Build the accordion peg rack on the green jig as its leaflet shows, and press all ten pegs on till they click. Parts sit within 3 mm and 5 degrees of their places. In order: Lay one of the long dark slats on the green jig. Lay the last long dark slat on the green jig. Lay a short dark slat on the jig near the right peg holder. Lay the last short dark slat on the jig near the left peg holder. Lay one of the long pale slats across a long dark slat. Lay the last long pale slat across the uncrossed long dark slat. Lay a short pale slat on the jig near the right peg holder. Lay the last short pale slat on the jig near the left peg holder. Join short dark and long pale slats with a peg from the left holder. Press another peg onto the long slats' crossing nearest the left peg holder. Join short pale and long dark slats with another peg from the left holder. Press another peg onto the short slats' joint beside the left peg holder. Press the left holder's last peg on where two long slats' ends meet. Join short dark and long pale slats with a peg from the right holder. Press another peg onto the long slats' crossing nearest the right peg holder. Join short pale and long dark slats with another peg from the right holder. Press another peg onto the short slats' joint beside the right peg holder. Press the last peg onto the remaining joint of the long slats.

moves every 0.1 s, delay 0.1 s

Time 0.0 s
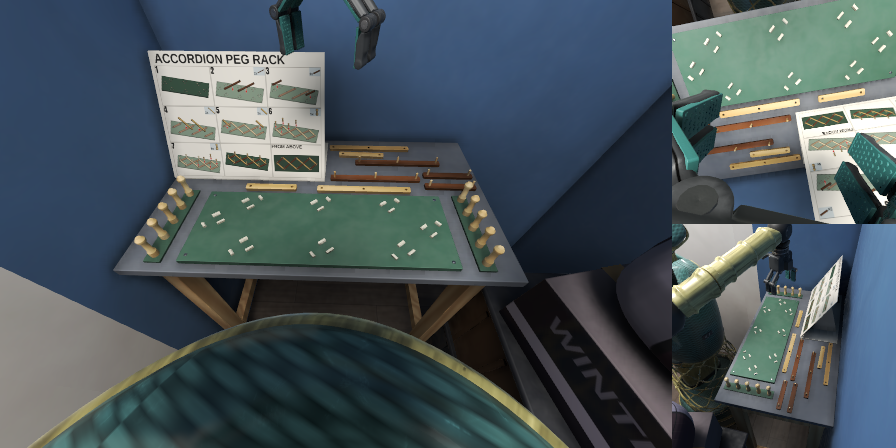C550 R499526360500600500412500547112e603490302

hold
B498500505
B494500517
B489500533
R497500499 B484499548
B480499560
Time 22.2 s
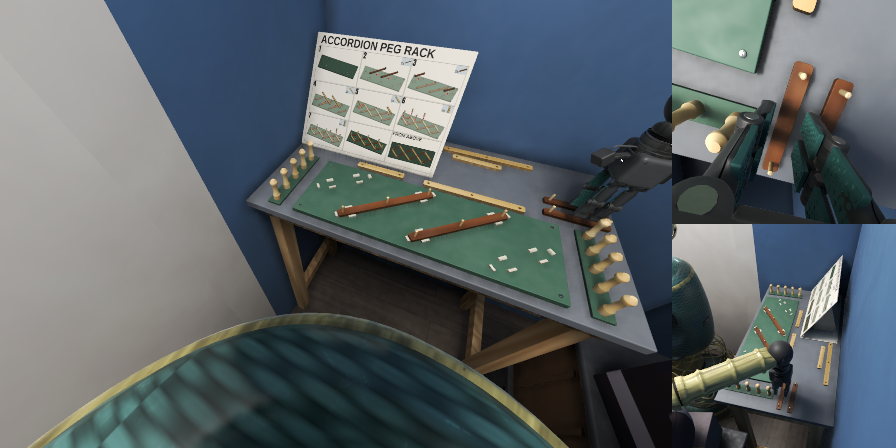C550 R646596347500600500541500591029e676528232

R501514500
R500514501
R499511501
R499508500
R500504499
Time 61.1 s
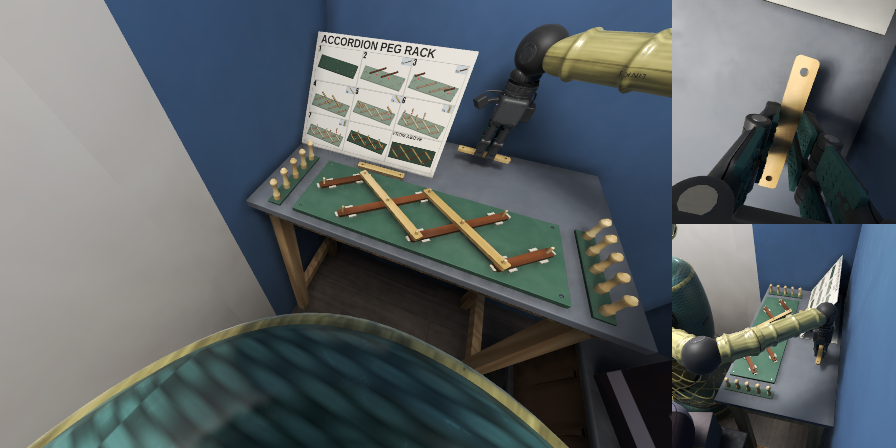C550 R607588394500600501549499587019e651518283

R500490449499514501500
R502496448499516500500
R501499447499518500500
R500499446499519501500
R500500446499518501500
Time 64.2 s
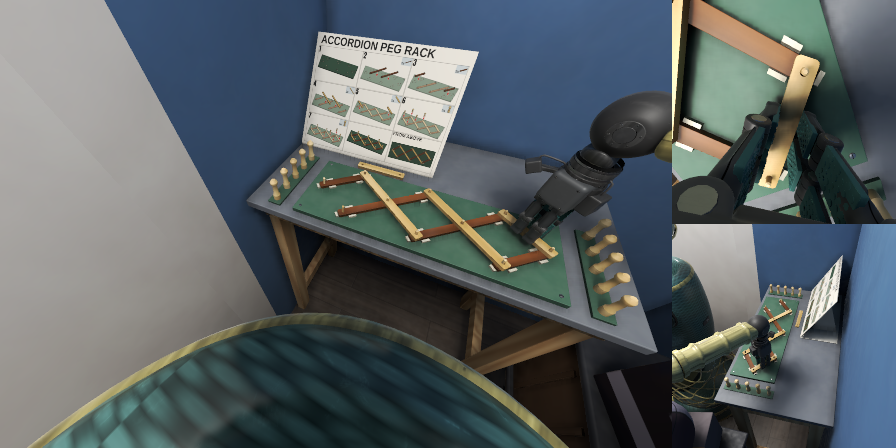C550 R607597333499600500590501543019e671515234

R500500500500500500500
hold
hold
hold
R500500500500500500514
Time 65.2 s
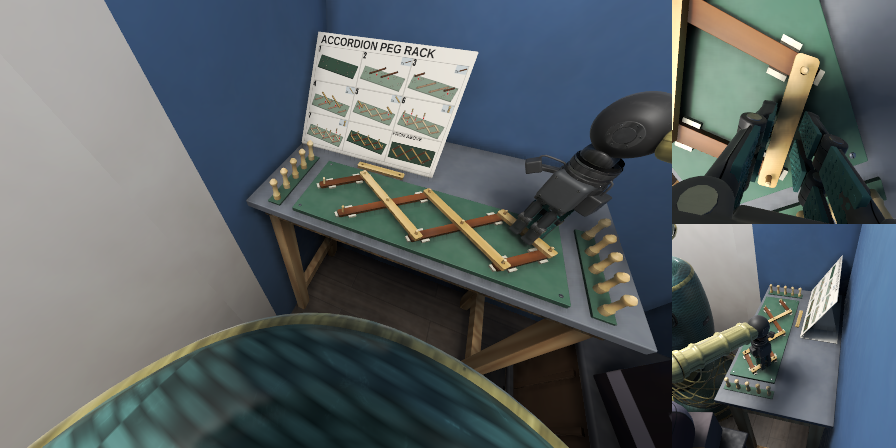C550 R607597333499600500590501543026e671515234

R499496500
R499487500
R496481503500499499500
R488482510500498499500
R478486519499496500500
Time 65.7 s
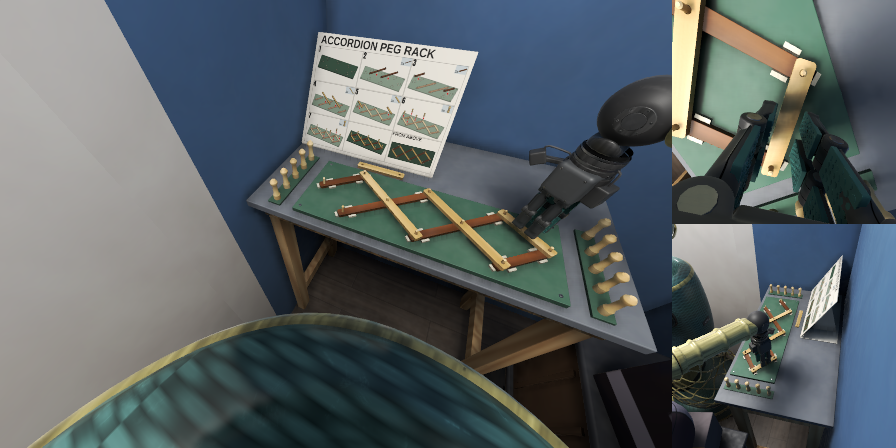C550 R603590336500600500589500545026e669512235

R467491528499493500500
R461495533500491500500
R458499535500489500500
R458500535501488500500e478496549
R459500535501487500500
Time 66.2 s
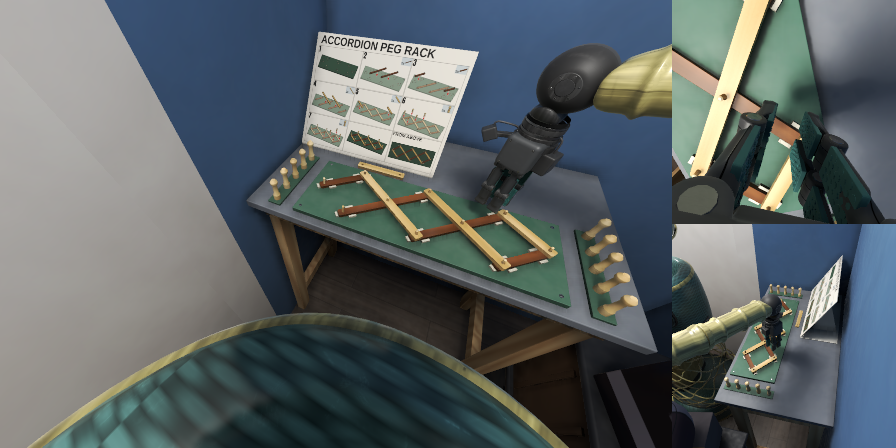C550 R582588354500600500579500561026e657506260

R460499534501486500500
R459500534500486501500
R458502534500486501500
R459502534501486500500
R459501534501486500500
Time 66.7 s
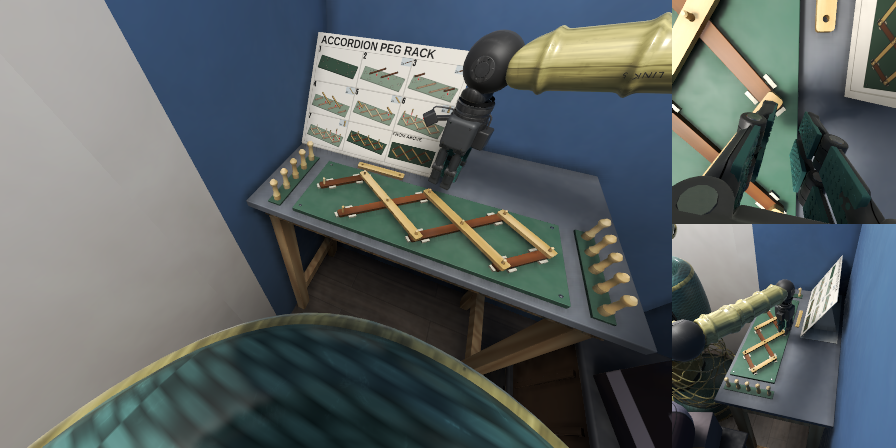C550 R560589372500600499561501579026e642506284

R459500535501487500500
R460501535501488500500
R462503534501489500500
R465506530501491500500
R470509524501494500500
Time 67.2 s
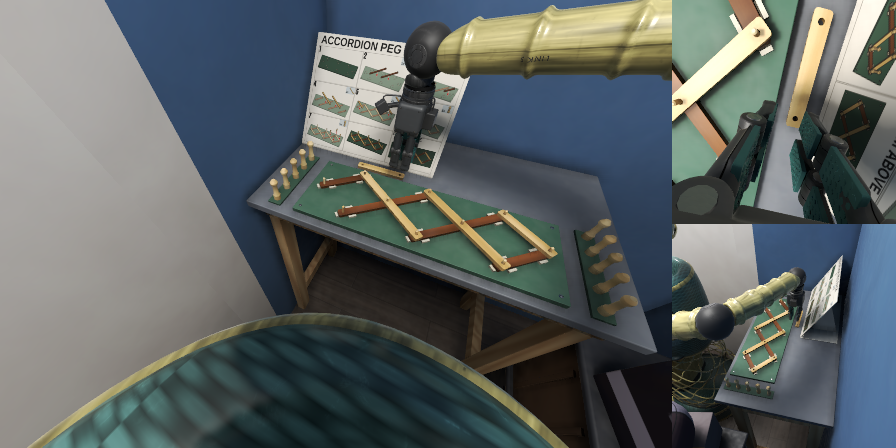C550 R542590387501600499545501589026e624510304

R477510517501496501500
R487510510
R495508505501499500500
hold
R500501500
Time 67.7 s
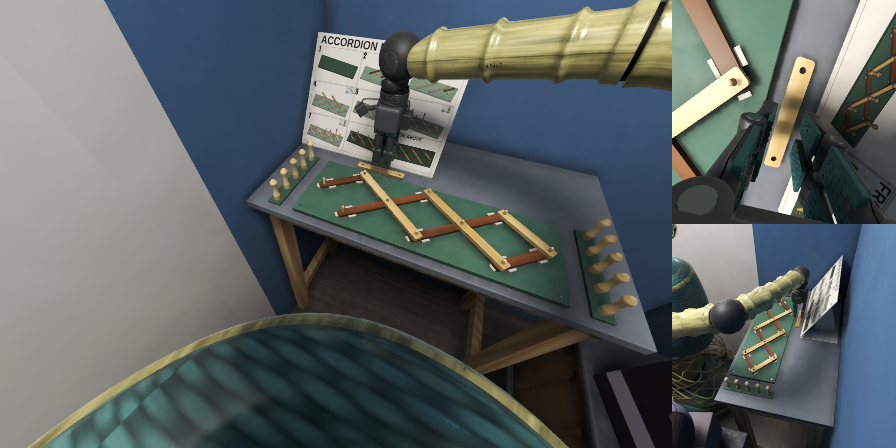C550 R535594393500600500541500591026e618513310

hold
hold
R499501500
R499503501
R500504501
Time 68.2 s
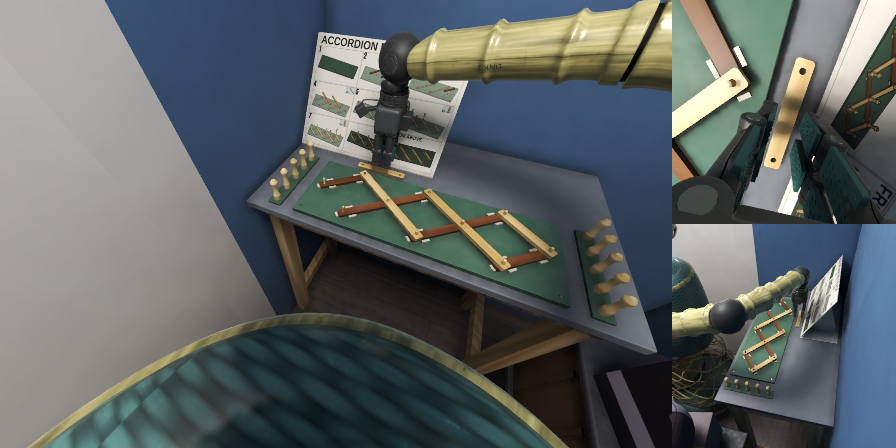C550 R535595393500600500541500591026e619513310

R500505501
R500505500
R500505500
R500505500
R500505500
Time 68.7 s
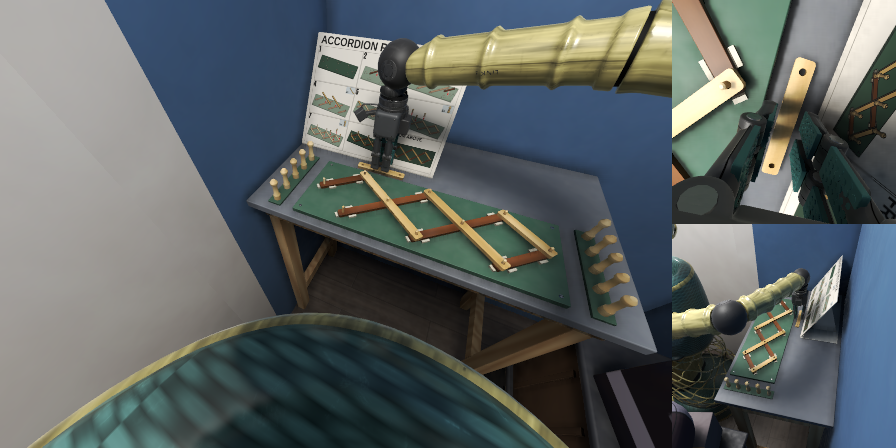C550 R535598393500600500541500591026e619515311

R500506500
R500506500
R500507500
R500507500
R500506500
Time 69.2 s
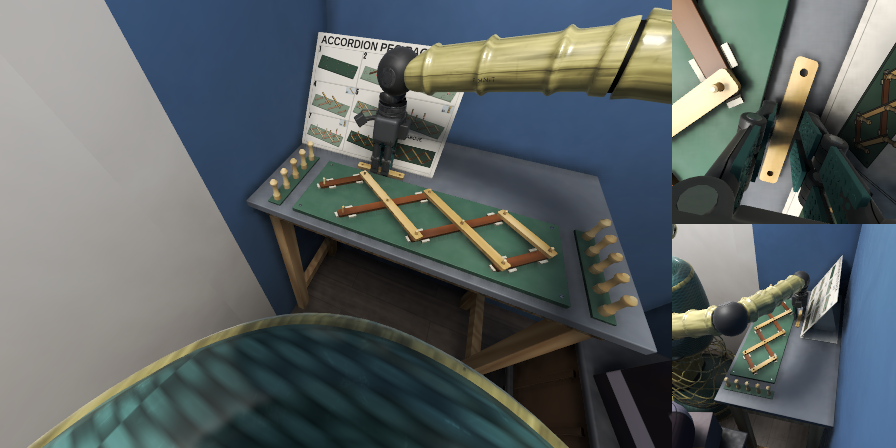C550 R535602393500600500541500591026e619516311

R500505500
R499503500
hold
R500500500500500500474
R500500500
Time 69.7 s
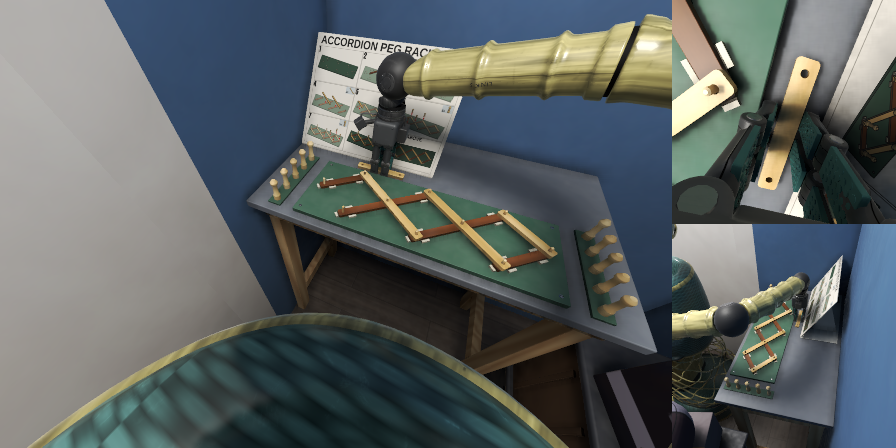C550 R535603393500600500541500591023e619517312

hold
hold
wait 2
R500489500
R498477500500501500500
R491467493500504500500
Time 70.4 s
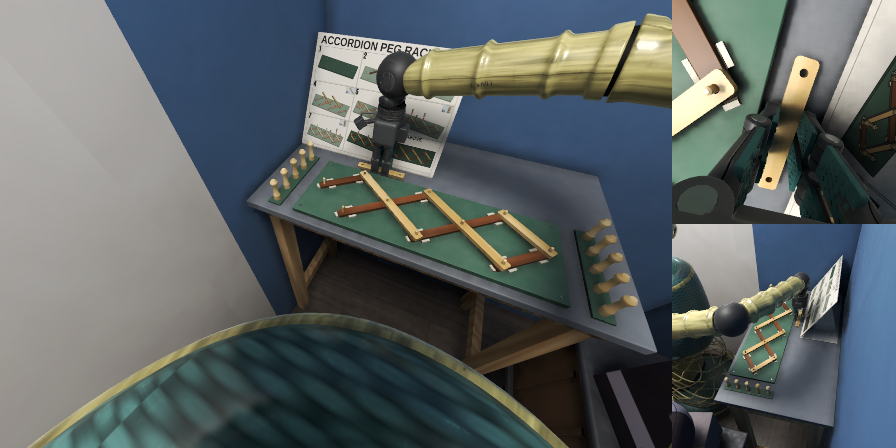C550 R535598393500600500542500591019e618515311

R482466484500507500500
R474473476500512500500
R470484473500516500500
R471494474499518500500
R473499476499519500500
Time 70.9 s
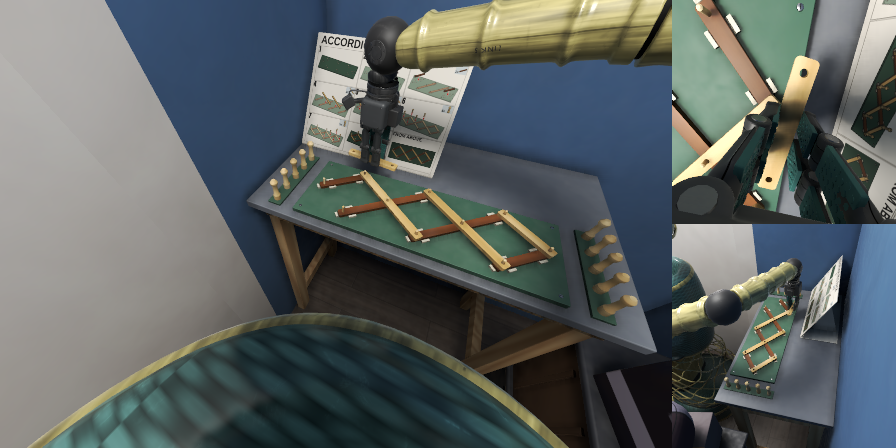C550 R523587383500600500559500581019e613503307

R475500477500519500500
R475500477500519500500
R474500476500518500500
R473502476499517501500
R475505477499514501500
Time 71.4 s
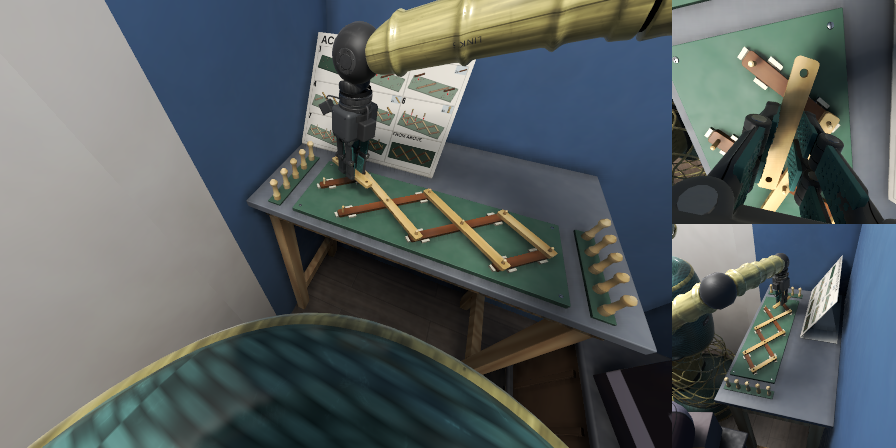C550 R508587369500600500585500553019e603493305

R479509479500511500500
R485510485500506500500
R492510491500503500500
R497507497
hold
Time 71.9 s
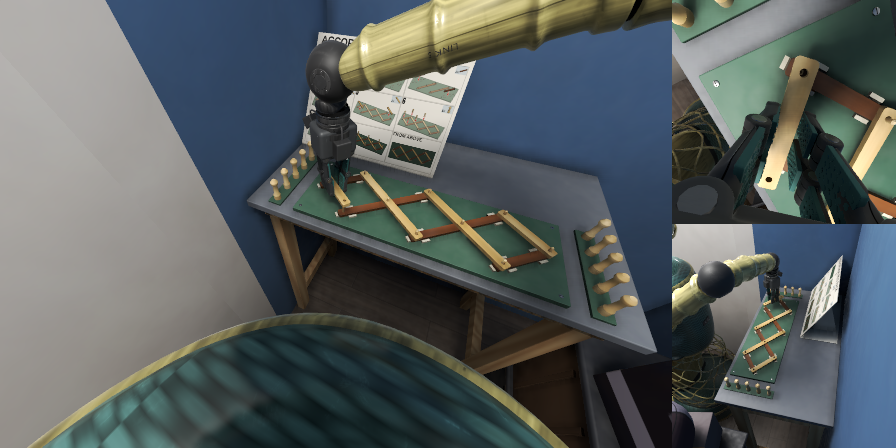C550 R501592362500600500590500543019e598491305

hold
hold
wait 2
R500501501
R500503501
R500505500
